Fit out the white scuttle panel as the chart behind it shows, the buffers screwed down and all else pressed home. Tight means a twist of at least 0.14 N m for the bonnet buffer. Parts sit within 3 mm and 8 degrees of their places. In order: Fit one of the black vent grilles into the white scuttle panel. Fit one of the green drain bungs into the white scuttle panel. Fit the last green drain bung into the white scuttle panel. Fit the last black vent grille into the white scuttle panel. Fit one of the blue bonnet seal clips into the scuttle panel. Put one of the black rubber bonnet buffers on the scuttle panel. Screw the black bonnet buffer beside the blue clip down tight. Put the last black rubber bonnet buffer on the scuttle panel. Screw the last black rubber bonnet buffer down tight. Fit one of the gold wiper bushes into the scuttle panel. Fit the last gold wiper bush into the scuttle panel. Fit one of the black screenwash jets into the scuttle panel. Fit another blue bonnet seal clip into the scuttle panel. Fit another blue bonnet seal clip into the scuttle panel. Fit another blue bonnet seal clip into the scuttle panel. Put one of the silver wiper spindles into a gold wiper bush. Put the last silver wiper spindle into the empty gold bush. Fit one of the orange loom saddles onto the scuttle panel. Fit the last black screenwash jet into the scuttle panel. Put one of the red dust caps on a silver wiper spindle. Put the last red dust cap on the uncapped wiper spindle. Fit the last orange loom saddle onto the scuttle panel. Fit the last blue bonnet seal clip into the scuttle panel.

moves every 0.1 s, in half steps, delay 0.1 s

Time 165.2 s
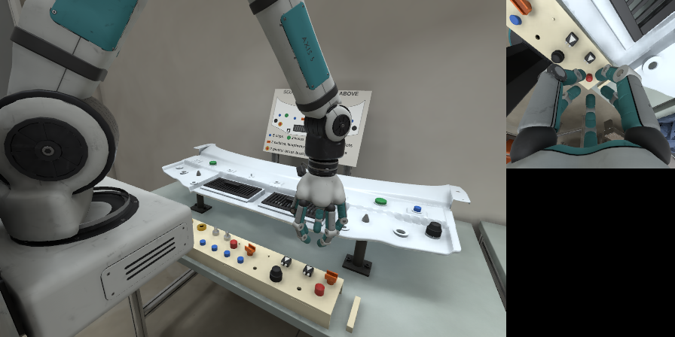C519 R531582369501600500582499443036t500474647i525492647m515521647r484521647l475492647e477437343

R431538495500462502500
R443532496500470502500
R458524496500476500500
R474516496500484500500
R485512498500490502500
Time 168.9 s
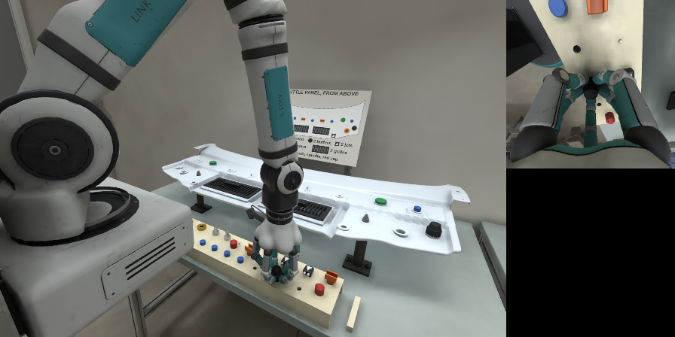C519 R515606368500600500597500474023t500481646i518494646m512516646r489517646l482494646e488445352

R495456503500494500500
R488446511500486500500
R474450529500464500500
R460458547500444500500
R448460563498428500500
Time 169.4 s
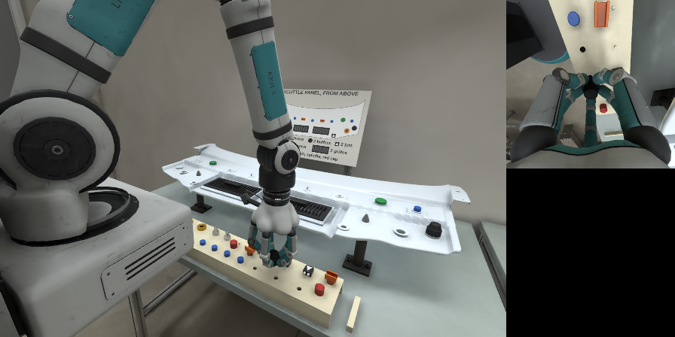C519 R511594373500600500600500494023t500481646i518494646m512516646r489517646l482494646e475438350

R440458573500416500500
R438458575500412502500
R438458573500412502500
R440458575500412502500
R440458575500412502500
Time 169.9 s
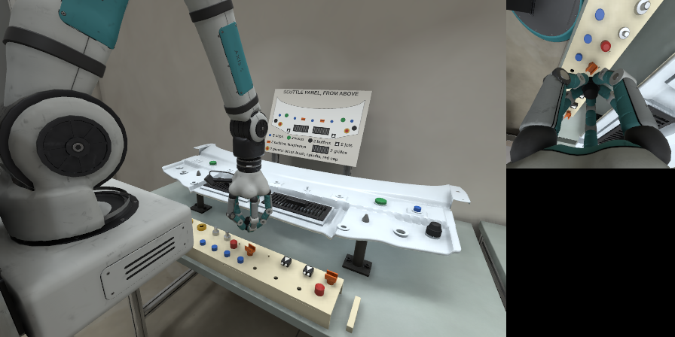C519 R495583393501600499573500568023t500481646i518494646m512516646r489517646l482494646e460433351

R439458577500412502500
R439460577500412502500
R439464579500410502500
R440470581502410501500
R440476583502412501500r520467469
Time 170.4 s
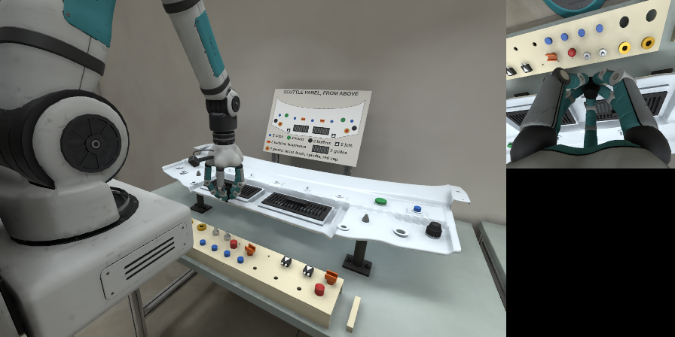C519 R478572415501600499497501600023t500481646i518494646m512516646r489517646l482494646e452433354

R442480582500412502500
R443488584500412502500
R443492586500412502500
R443494586500412502500
R443494584502412501500
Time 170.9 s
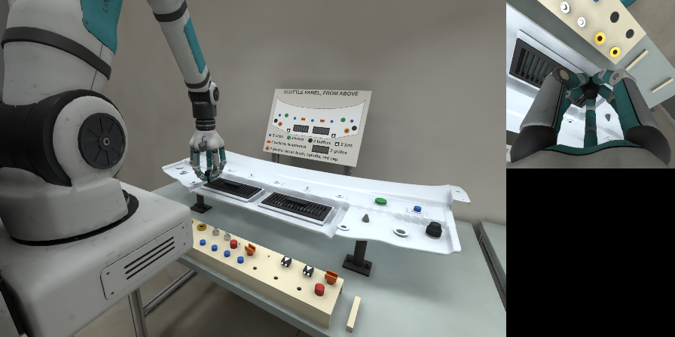C519 R462569440501600499423501564023t500481646i518494646m512516646r488516646l482494646e448438367

R443496584502412501500
R443496586502412500500
R443496586502412500500
R443494586500412500500i466512472m478471472l535513472
R443494586500412502500
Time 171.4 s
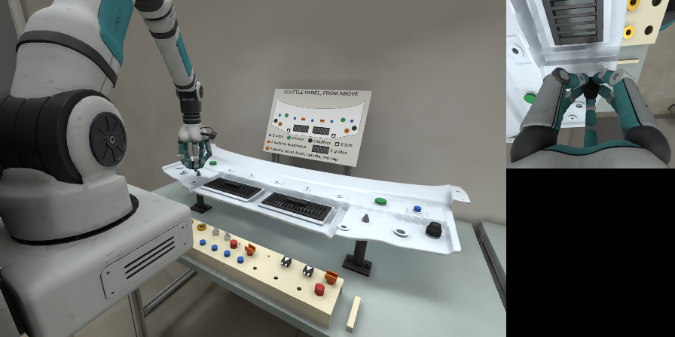C519 R446568464501600500401501485023t500481646i518494646m512516646r488516646l482494646e442448382

R443496584502412501500
R445496584502414500500
R446494581502416500500
R450496574500422502500
R456496564500434502500
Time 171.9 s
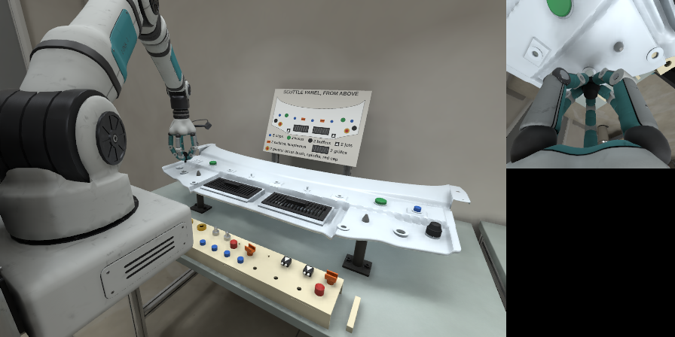C519 R430567488501600500444500417023t500481646i518495646m511516646r488516646l482494646e436464397

R467496549502448500500
R476496535502460500500
R483498521502474501500
R488500511502484501500
R493502506502490500500
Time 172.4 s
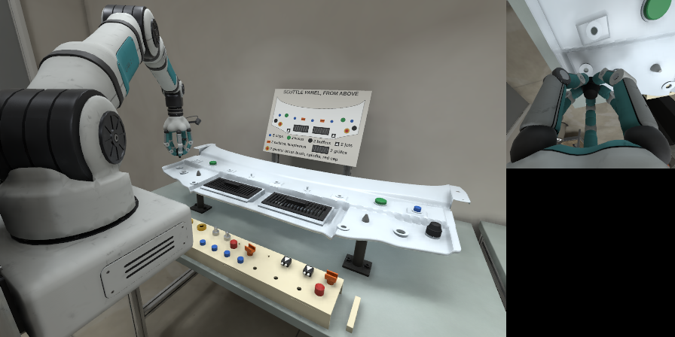C519 R422567500500600500481500402023t500481646i518495646m511516646r488516646l482494646e433473402

R495504503500492500500
R494504501
R497504497
R499504494
hold
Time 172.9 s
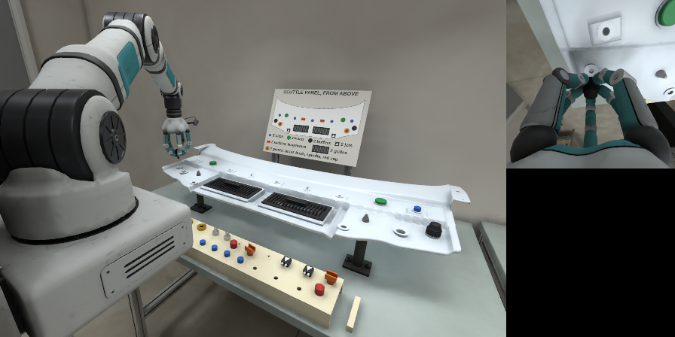C519 R421569501501600500485500401023t500481646i518495646m511516646r488516646l482494646e432475403

Ri466511472l534514471
hold
hold
hold
R503496495
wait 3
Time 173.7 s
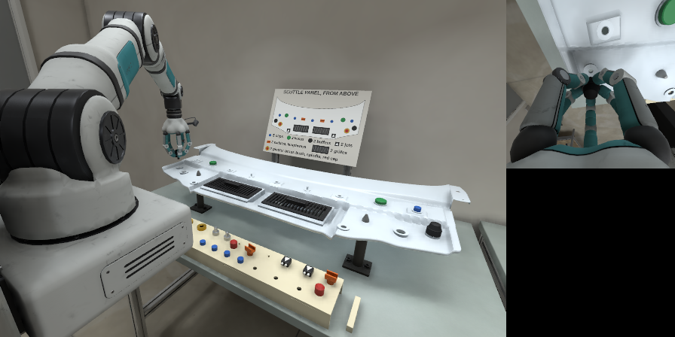C519 R421569500500600500485500401023t500482646i518495646m511516646r488516646l482494646e432475403

R501506496
R501516496
R501528498t500525483r520466468
R503532497
R503526497
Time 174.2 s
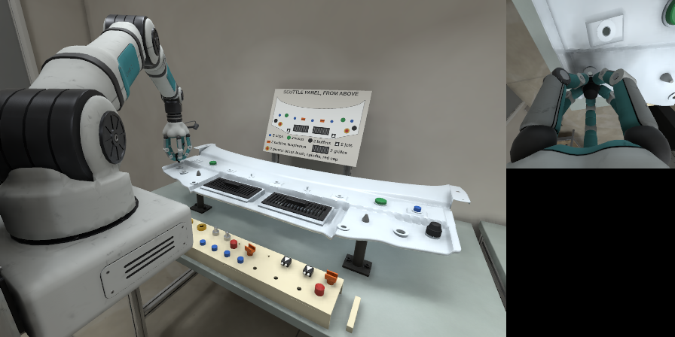C519 R421575500501600500485500401023t500481646i518494646m511516646r488516646l482494646e432477404

R501516498
R499512496
R499510496
R501508498
R501510498
